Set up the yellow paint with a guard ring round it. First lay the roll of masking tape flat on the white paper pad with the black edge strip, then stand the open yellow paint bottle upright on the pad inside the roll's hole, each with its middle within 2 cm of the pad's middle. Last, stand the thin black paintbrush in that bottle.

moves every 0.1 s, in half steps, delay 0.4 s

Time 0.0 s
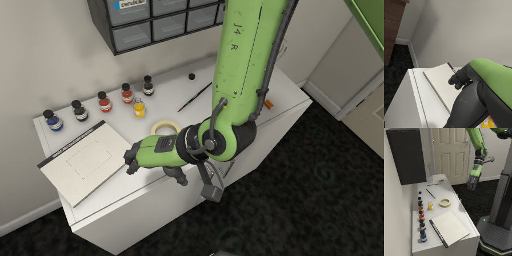C556 R494618299500600500402500522096t515488623i521606624m504606625r487607622e528505326

hold
Rm500498500
Ri498500500m500481499r500489501
Ri496500500m500456485r500458494
Ri495500500m502445462r502437467
Rm502460456r503450448
Ri498500500r502478458
Rr501496480
Rm500499494r500499493
Rt500501500i500499500m500500495r500500494
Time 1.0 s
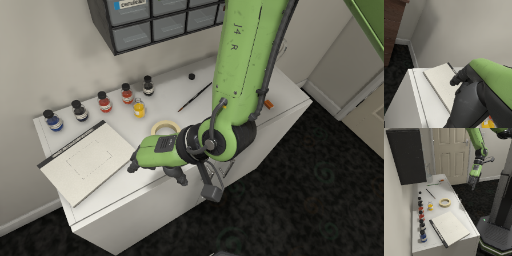C556 R494618299500600500402500522076t515488623i517605624m505552599r488550602e528505326

R493496515500504504500t500509501i500491501r500501496
R484490537498512511500t500513501i500489501
R479488567494520517500t500515501i500485501
R479486598491528525500t500513500i500486500
R486490612489534529500t500513500i500487500
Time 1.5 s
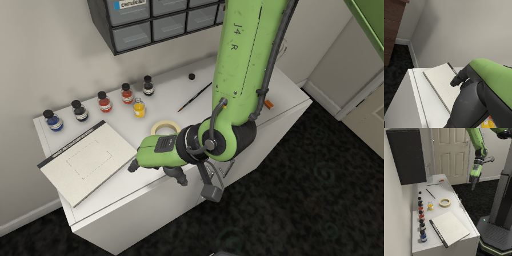C556 R494618299500600500402500522070t515489623i516604624m506544575r490540567e528505326

R499502610487536528500t500513500i500489500
R508516600487536525500t500512500i500490500m500500499r500500499
R517530586485534524500t500503500i500496500m501500500r500500499
R521544575485534524500i500498500r501500500
R521560568481534523500t501511498i501488498m500500499r500500499
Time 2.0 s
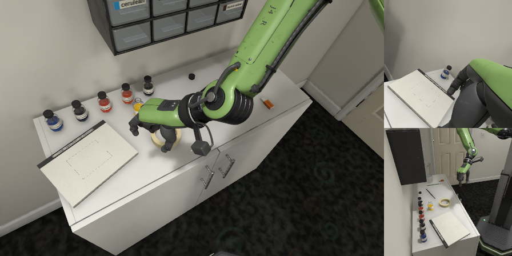C556 R489615319481598496411485542040t515508624i516583625m506544574r490540566e556517342

R516572562477534521500t500501500i500501500m500500501r500500501
R508584559474534522500i499504500
R500592559471534524500i499507501m500500501
R501592562470532526500
R502590565470530526500
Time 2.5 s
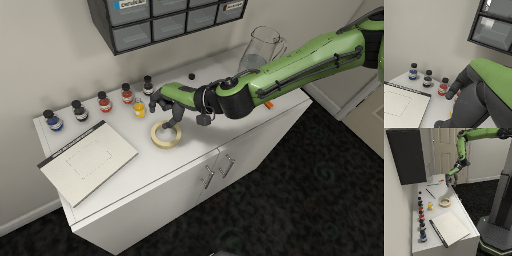C556 R492625342458590491434476571025t515519624i516573625m507544574r491540565e593554343

R506584565471528524500
R509576560473526523500
R508558543479520518500
R507540526485514512500
R503520514491508506500
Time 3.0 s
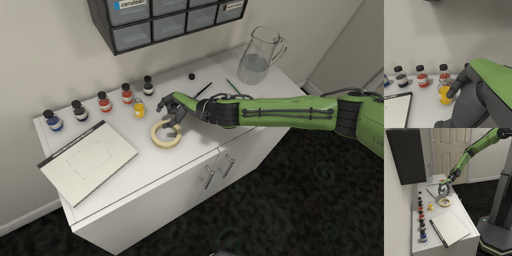C556 R493651360434573484465489593027t515518624i515576625m506544575r490540566e599589326

hold
hold
hold
hold
R500500500
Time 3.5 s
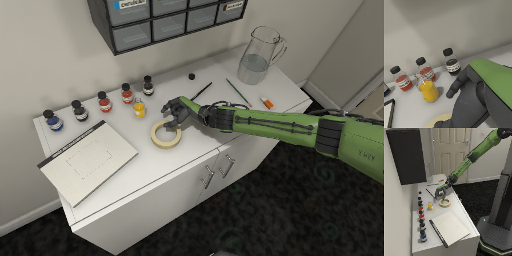C556 R495662368423561483479500598027t515518624i515576625m506544575r490540566e593599319

R500510500500500500500
R503530499500502500500
R503544499
R501542498500502500500
R500526500
R500512500
hold
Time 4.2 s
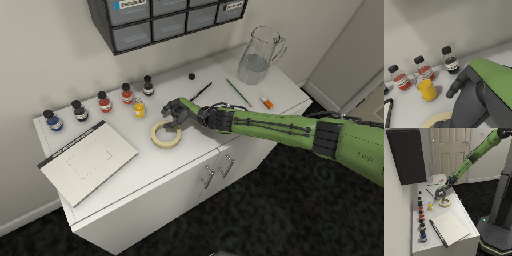C556 R495665368423561484480500598027t515518624i515576625m506544575r490540566e591601317

hold
Rt500504500i500497500
R500500500t500506500i500495500
Ri500495500
Rt500505500i500495500
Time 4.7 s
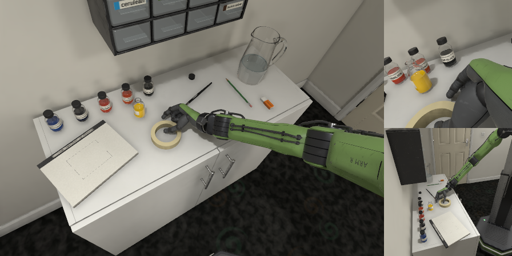C556 R495671368422561485481500598027t515518624i515576625m506544574r490540566e587605314

Rt500504500i500495500
Rt500504500i500495500
Rt500504500i500495500
Rt500504500i500495500
Rt500504500i500495500
Rt499504500i500494500
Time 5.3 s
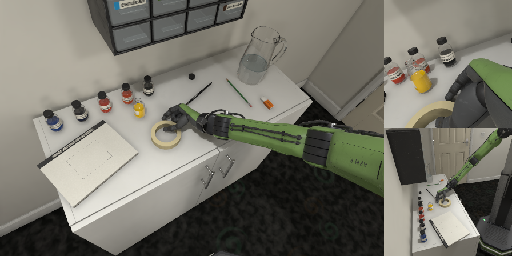C556 R495671368422561485481500598016t515525624i515569626m506544574r490540566e587605314

Rt499504500i500494500
Rt500505500i501494500
Rt500505500i500497500
Rt501507498i502491497m500500499r500500499
Rt502516494i503483493m500500497r500500497
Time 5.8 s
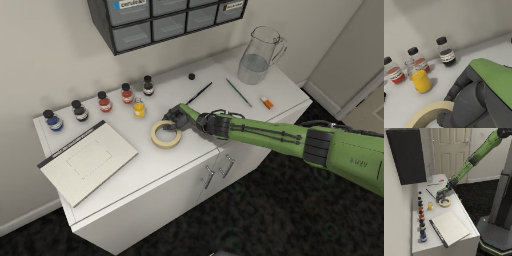C556 R495671368422561485481500598007t515531624i515562626m506544574r490540566e587605314

Rt503524490i505475488
R500498500i504477489m500500497r500500497
R500478500t502524490i504477489m500500497r500500497
R502454501500498500500i504477490m500500497r500500497
R502440501500496500500m500500497r500500497
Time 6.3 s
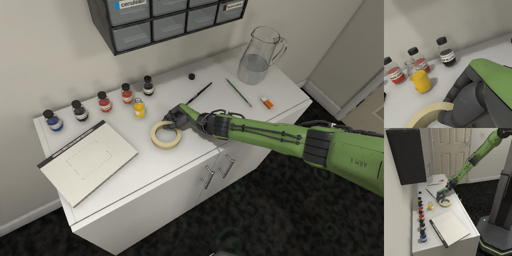C556 R495671368422561485481500598002t515534625i516557626m506544573r490540565e587605314

R501440498500494500500t506523491m500500497r500500497
R499460497
Rt509524491m500500497r500501498
hold
hold
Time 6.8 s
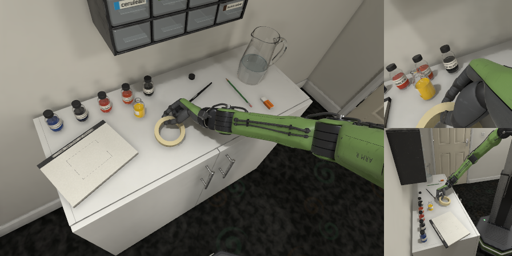C556 R496665369423561484480500598000t512535624i518557625m506544569r490540561e592600318

R477498488500504500500t510524490m500501498r500501499
R449498475500508500500
R419496463500510500500
R397496457500508500500t510524490r500501499
R387496450500504500500
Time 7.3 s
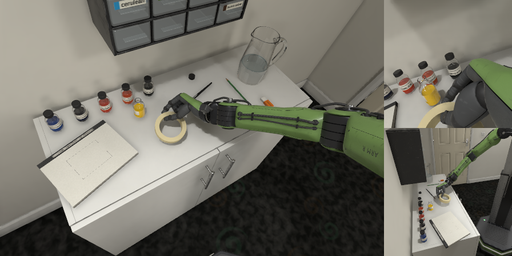C556 R495658368423561482478500597000t511535624i518556625m506544565r490541557e595597321

R382496447
R382494447500498500500
R382496447500494500500
R385498449501492498500
R395502453501492498500
